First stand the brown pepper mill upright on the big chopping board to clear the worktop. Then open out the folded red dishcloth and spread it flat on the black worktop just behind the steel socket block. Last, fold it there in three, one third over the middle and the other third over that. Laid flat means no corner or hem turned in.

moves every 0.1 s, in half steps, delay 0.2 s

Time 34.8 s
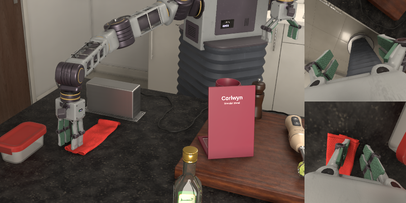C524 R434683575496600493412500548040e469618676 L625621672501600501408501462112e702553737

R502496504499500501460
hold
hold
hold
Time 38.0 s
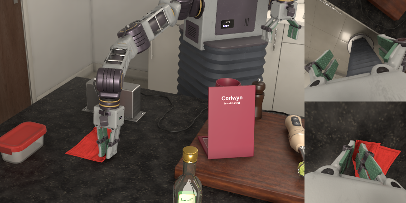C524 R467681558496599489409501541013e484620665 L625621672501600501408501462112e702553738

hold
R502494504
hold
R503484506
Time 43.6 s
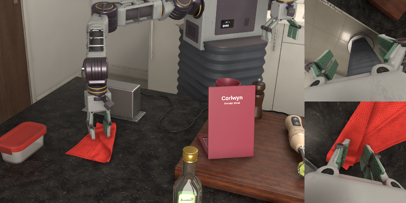C524 R456683594501600500407501464040e453607694 L625621672501600501408501462112e702553737

R500496503500498500460
hold
hold
hold
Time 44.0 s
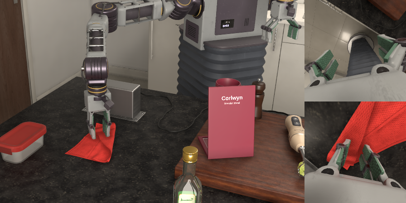C524 R456683594501600500407501464030e453607694 L625621672501600501408501462112e702553737

hold
hold
hold
hold
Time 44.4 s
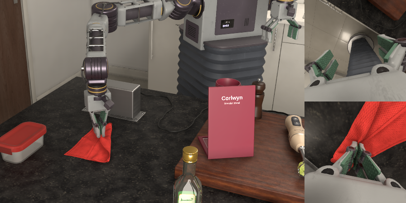C524 R456683594501600500407501464003e453607694 L625621672501600501408501462112e702553737

R506480503500504500500
R511462503500508500500
R521448504500514500500
R531446505500520500500
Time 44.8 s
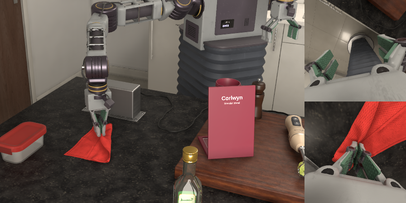C524 R457681594501600500406501466003e453607694 L625621672501600501408501462112e702553737

R538452506500526500500
R541462506501530501500
R544472506500532500500
R548482505500534500500
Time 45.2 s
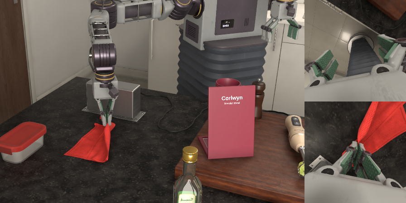C524 R464671595500600500402500482003e452604696 L625621672501600501408501462112e702553737

R545496505500534500500
R544508506500532500500
R544518506500532500500
R544524506500532500500
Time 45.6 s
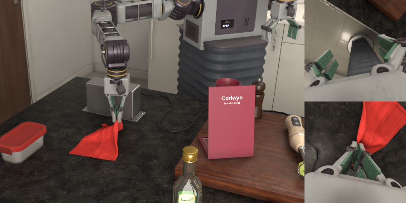C524 R473669595500600500400500507002e453605695 L625621672501600501408501462112e702553737

R544532506500532500500
R541538506499528499500
R534540505499522499500
R524530504500516500500
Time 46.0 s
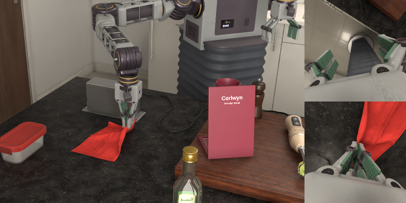C524 R483676596500600500405500531002e454607693 L625621672501600501408501462112e702553737

R513516504500508500500
hold
hold
hold
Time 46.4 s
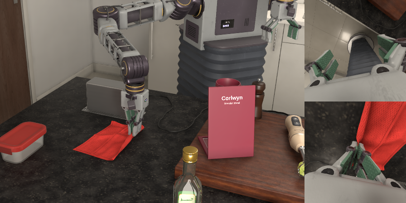C524 R487682596500600500408500540002e455610692 L625621672501600501408501462112e702553737

hold
R503496503500502500500
R503496503500502500514
R500496503500500500510
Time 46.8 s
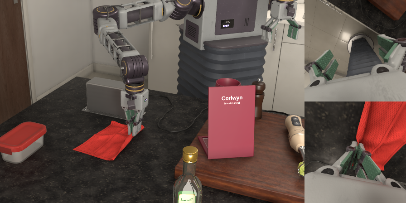C524 R487682596500600500408500540002e455610692 L625621672501600501408501462112e702553737

R500496503
hold
R502496504499500501511
hold
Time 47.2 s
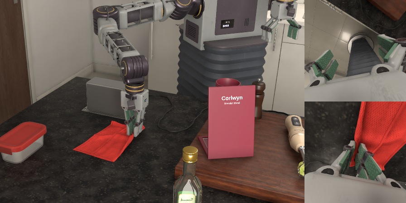C524 R487682596500600500409500541013e455610692 L625621672501600501408501462112e702553737

R500496503
hold
R501486501
R500468503
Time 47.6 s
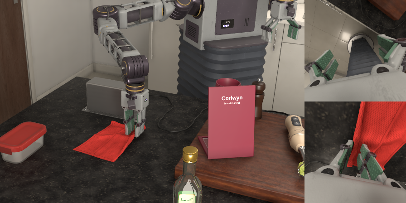C524 R487682596500600499409500541024e455610692 L625621672501600501408501462112e702553737

R496450507500502500511
R488438516497508500500
R476434522494514503526
R470436526493518504500
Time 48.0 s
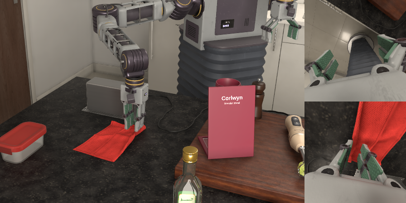C524 R486675597500600499409500542031e454608693 L625621672501600501408501462112e702553737

R471446528494518503517
R475458523496516502500
R486472514499510501500
R494486506499504501500
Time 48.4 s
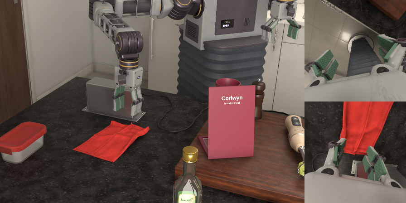C524 R480663602497600494415500553060e450598700 L625621672501600501408501461112e702553737

hold
hold
hold
hold
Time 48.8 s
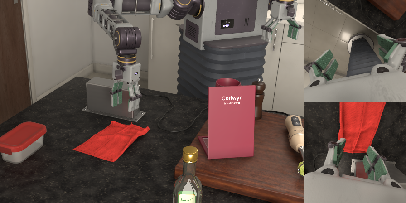C524 R479660603496600494417500556060e449595703 L625621672501600501408501462112e702553737

R500512500501502499492
R498532496504504496477
R497552489506506494500
R498560487507506493491
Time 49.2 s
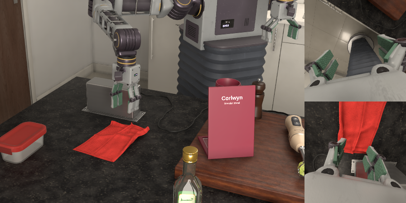C524 R478663602497600495418501557053e449596702 L625621672501600501408501462112e702553737

R498556493504504496500
R499546499501502499500
R500532503
R502522504
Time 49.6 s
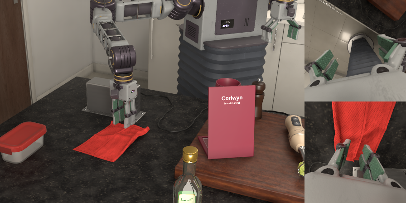C524 R478676600501600499420501560036e451602698 L625621672501600501408501462112e702553737

R502510504499500501500
hold
hold
hold
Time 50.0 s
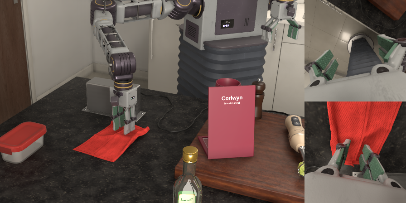C524 R478681600501600499420501560036e452604697 L625621672501600501408501462112e702553738

hold
hold
R501496501
hold
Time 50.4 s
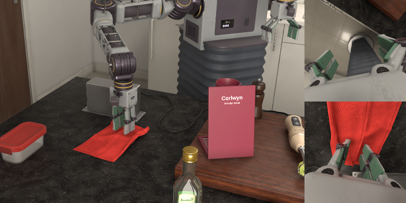C524 R478681600501600499420501560036e452603697 L625621672501600501408501462112e702553737

hold
hold
R503498503
R503502503
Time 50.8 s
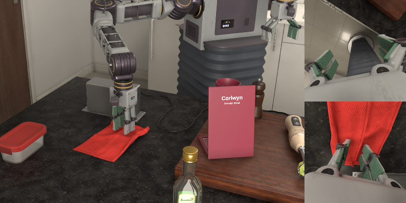C524 R478681599501600499420501560036e452604697 L625621672501600501408501462112e702553737

R500506503
R500508503
R500508503
R500508503
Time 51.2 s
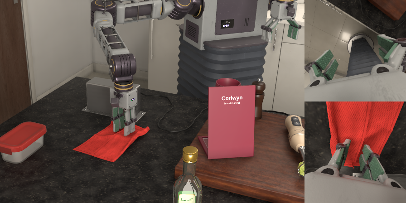C524 R478682599501600499420501560036e452604696 L625621672501600501408501462112e702553737

R502506504
R502496504
hold
hold
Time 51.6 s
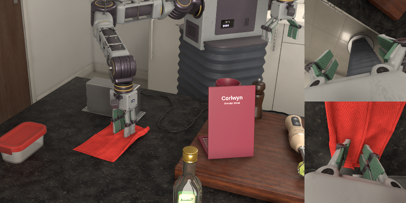C524 R478684599501600499420501560036e452605696 L625621672501600501408501462112e702553737

hold
hold
hold
hold
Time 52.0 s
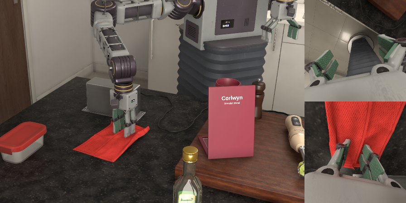C524 R478683599501600499420501560036e452605696 L625621672501600501408501462112e702553737

hold
R500498503500500500490
R500498503500500500490
R500498503500500500490
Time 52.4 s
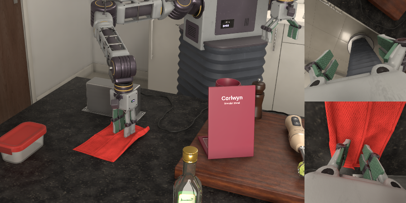C524 R478683599501600499420501560036e452604696 L625621672501600501408501462112e702553737

R500498503500500500490
hold
R500498503500500500497
hold
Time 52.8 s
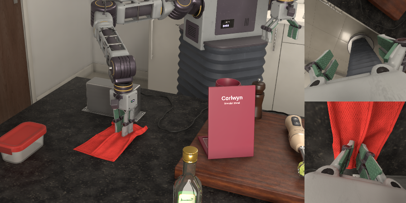C524 R478684599501600499420501560016e452605696 L625621672501600501408501462112e702553737

hold
hold
hold
R502488504
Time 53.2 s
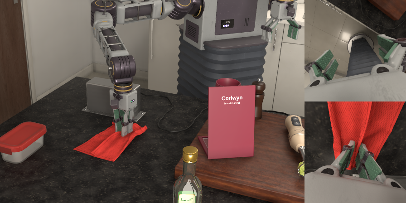C524 R478684599501600499420502560015e452605696 L625621672501600501408501462112e702553737

R502480504
hold
hold
hold
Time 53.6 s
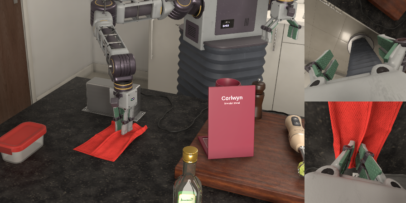C524 R478682599501600499420501560014e452604697 L625621672501600501408501462112e702553737

R501494501500500500486
hold
hold
hold
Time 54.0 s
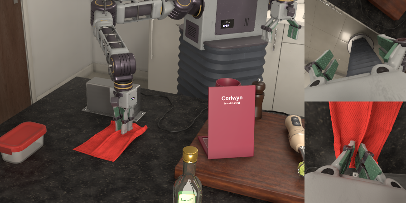C524 R478681599501600499420501560008e452604696 L625621672501600501408501462112e702553737

hold
hold
R507482501500500503500
R517464497
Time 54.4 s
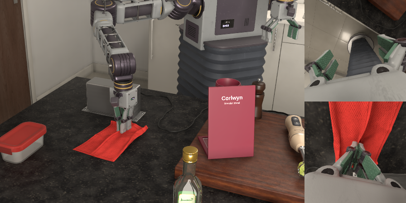C524 R478681599501600499420501560002e452604696 L625621672501600501408501462112e702553737

R531452491501496501500
R543452483501494501500
R555458477501494501500
R559466476501492501500
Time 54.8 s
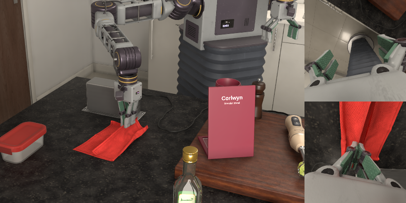C524 R482674597500600500419500558002e453605695 L625621672501600501408501462112e702553737

R563482474499492501500
R564498473499492501500
R563514474500492500500
R560528475500492500500
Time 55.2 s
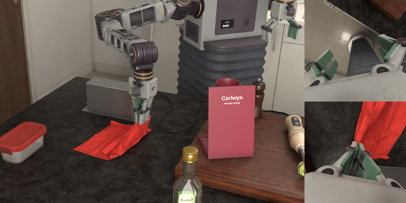C524 R496669591499600500416499554002e459613687 L625621672501600501408501462112e702553737

R555538477497492500500
R549542480497492500500
R538536486
R527528492
